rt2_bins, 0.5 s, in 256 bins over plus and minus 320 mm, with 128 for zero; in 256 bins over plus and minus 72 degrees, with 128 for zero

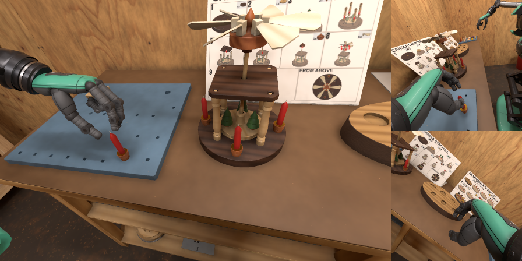R 381 -414 192, 24 8 -97, 92 30 25, 32, tips 15 23 124, 24 71 125, 6 70 125, -10 40 66, -21 39 60. L 350 329 115, -16 -45 -88, -61 74 -27, 26, tips 15 -26 124, 24 -67 125, 6 -67 125, -10 -40 66, -21 -39 60. Base. Head 25 30. Camera 194 38 336, 63 36 -69, 40 -91 -11

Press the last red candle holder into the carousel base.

0 128 128 128 128 128 128 169 128 128 128 128 128 128 128 128 128 128 128 128 128 128 128 129 129 111 128 128 128 186 128 128 128 128 128 128 128 128 128 128 128 128 128 128 128 128 128 128 128 128
